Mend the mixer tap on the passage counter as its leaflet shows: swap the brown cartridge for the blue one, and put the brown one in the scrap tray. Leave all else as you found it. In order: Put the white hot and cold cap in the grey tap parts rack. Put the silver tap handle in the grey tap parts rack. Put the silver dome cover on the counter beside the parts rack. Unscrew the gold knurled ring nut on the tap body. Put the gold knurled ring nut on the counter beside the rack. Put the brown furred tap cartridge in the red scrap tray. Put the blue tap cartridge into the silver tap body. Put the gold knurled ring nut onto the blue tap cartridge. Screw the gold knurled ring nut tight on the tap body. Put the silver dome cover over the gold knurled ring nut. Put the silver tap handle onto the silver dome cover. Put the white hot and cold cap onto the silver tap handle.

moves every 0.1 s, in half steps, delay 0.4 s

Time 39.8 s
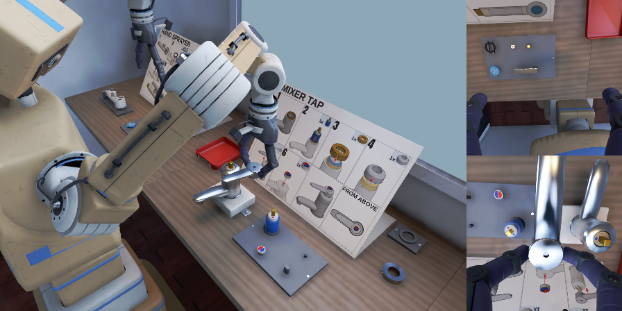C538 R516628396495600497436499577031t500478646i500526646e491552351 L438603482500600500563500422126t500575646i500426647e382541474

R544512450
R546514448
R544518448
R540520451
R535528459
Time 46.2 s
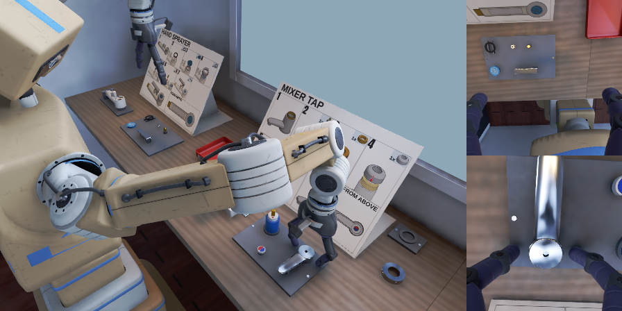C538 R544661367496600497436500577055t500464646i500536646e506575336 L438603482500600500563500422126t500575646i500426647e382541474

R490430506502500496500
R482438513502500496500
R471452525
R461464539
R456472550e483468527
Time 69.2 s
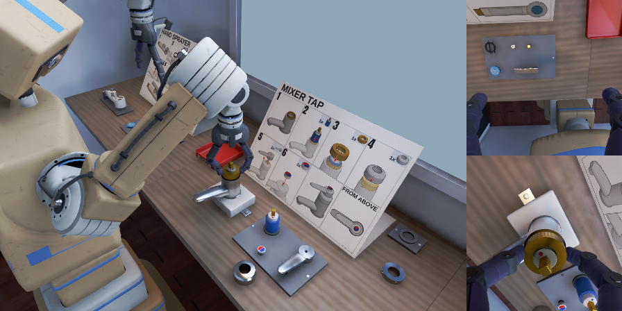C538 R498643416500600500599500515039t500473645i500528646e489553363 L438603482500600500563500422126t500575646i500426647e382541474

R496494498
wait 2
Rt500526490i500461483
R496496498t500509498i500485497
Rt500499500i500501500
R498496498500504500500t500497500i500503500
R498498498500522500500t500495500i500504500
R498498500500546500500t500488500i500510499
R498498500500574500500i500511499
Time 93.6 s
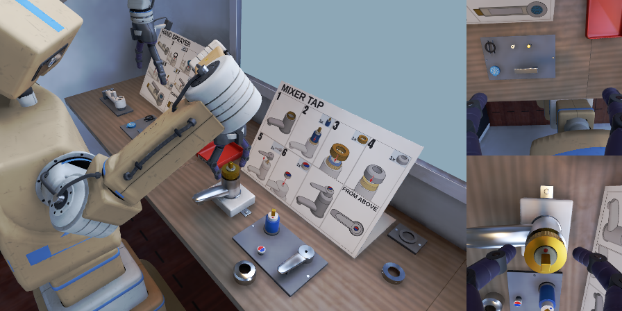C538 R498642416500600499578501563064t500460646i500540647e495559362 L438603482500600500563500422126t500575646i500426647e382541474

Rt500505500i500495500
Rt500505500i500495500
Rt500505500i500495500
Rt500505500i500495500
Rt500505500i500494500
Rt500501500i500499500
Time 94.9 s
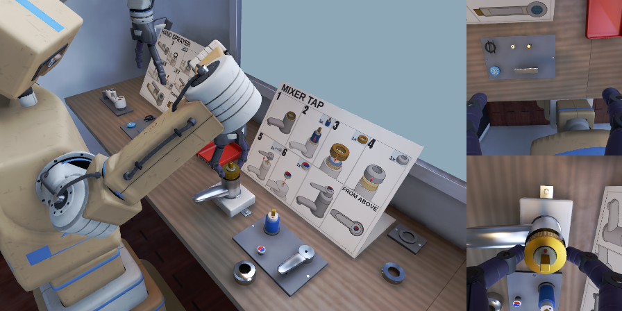C538 R498642416500600499578501563040t500472645i500529646e495560363 L438603482500600500563500422126t500575646i500426647e382541474

hold
R498494498500492500500
R498492498500480500500
R496492498500462500500e492490500
R496492498500446498500
R496492500500424500500
R498492500500408500500
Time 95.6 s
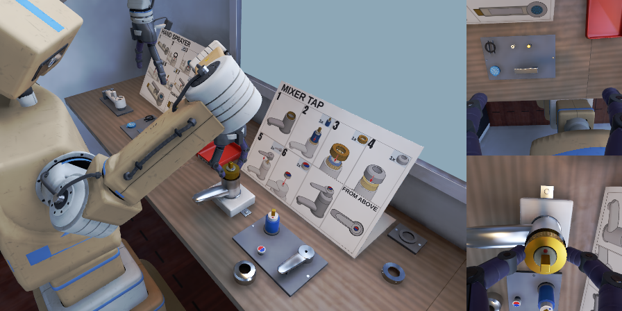C538 R498642416499600499575501566039t500473645i500529646e495559362 L438603482500600500563500422126t500575646i500426647e382541474

R496494500502398500500e486484503
R496494500500396500500
R496492500500396500500
R496494502500394500500
R496494502500396500500
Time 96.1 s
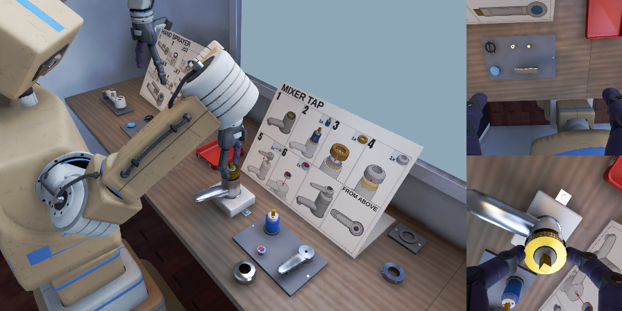C538 R498642415500600500520500598039t500473645i500529646e492556362 L438603482500600500563500422126t500575646i500426647e382541474

R496494502500396500500e496498506
R496494502500396500500e504506504
R496496500500396500500
R496498500500396500500e500504504
R494498500500396500500
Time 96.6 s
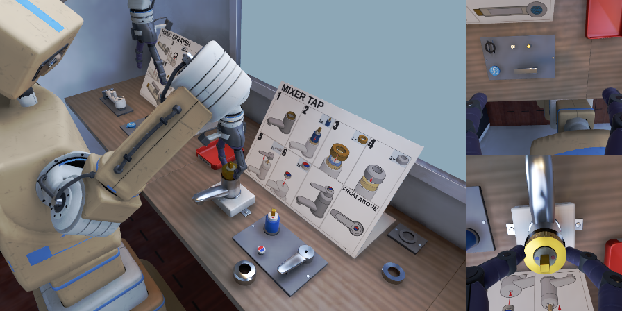C538 R498642416500600500431500572039t500473645i500528646e490554362 L438603482500600500563500422126t500575646i500426647e382541474

R494498500500396500500e500502506
R494496500500396500500e504506506
R494496500500396500500
R494496500500396500500e500502504
R494498498500396500500
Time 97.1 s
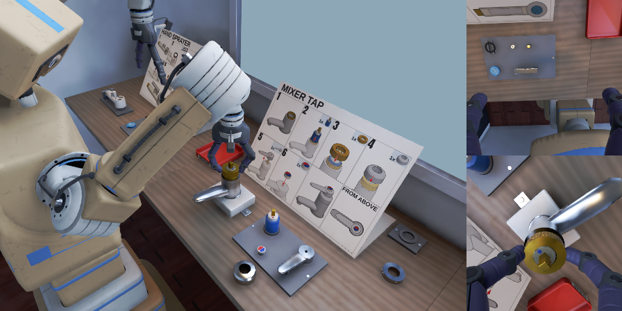C538 R498642416500600500401500485039t500473645i500528646e490554362 L438603482500600500563500422126t500575646i500426647e382541474

R494498498500394500500e500502504
R496498498500394500500e504506504
R496498498500396500500
R496498498500398500500e502504506
R496498498500396500500
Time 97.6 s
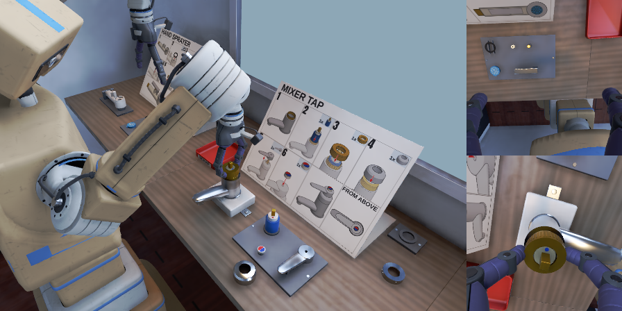C538 R498642416500600501455500411039t500473645i500528646e490554362 L438603482500600500563500422126t500575646i500426647e382541474

R496498498500394500500e502504506
R496498498500398500500
R496498498500396500500
R496496498500396500500e502504504
R496496498500396500500
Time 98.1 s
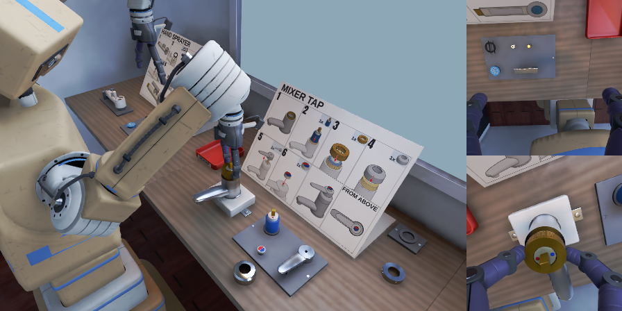C538 R498642416499600500548501412039t500473645i500528646e490554362 L438603482500600500563500422126t500575646i500426647e382541474

R498496500500400500500
R498496500500418500500
R498496500500446500500
R498496498500470500500
R498494498
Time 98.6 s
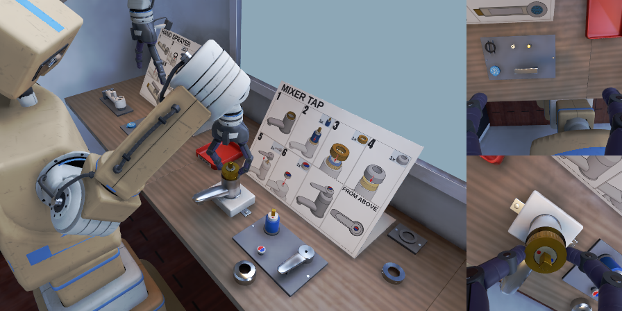C538 R498642416499600500599501489039t500473645i500529646e489553362 L438603482500600500563500422126t500575646i500426647e382541474

hold
hold
hold
R498490500
R498484500
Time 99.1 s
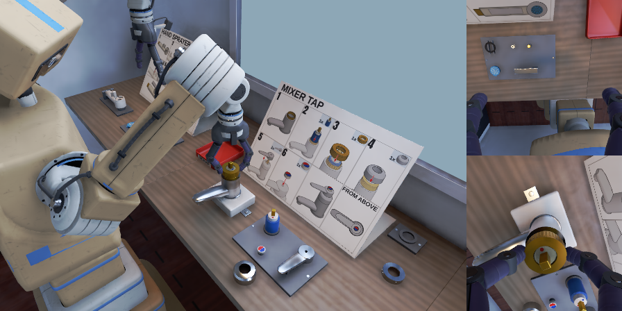C538 R498641416499600499597501524039t500473645i500529646e488552362 L438603482500600500563500422126t500575646i500426647e382541474

R498476500
R498470498
R498464498
R498460498
R498454494500504500500
R496456488500510500500
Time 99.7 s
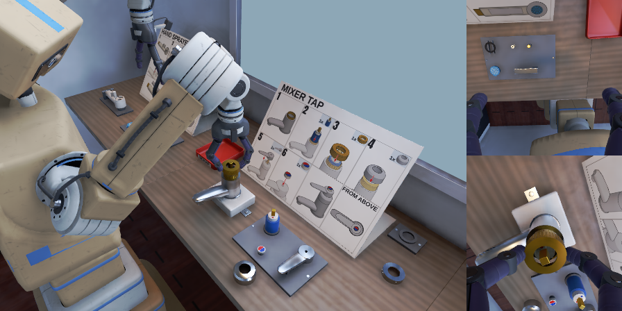C538 R498638416499600499597501524039t500473645i500529646e487550362 L438603482500600500563500422126t500575646i500426647e382541474

R497472474500520500500
R499490460500530500500
R498500450500534500500
R498502448500534500500
R496500452498534500500
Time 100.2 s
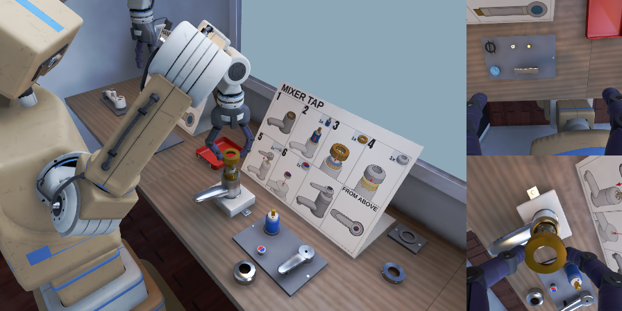C538 R498628414500600500598500519039t500473645i500529646e483546358 L438603482500600500563500422126t500575646i500426647e382541474

R498500454498534500500
R498502454500534500500
R498502452500534500500
R498502452498534500500
R496506452498534500500
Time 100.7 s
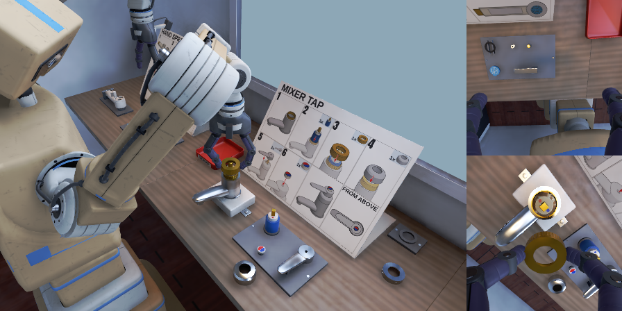C538 R498628401500600500599500488039t500473645i500529646e486547345 L438603482500600500563500422126t500575646i500426647e382541474

R490522456498534500500
R485536463498534500500
R481544465500534500500e525536473
R477548465500534500500
R477550467500534500500
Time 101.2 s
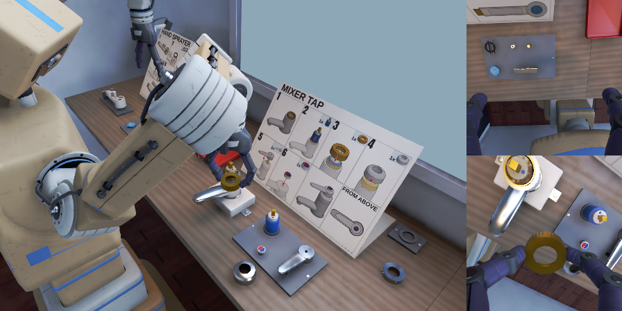C538 R498630389499600500590501457039t500473645i500529646e489551333 L438603482500600500563500422126t500575646i500426647e382541474

R477552471500534500500
R481554477500526500500
R483558483500518500500
R490562490500512500500
R494562496
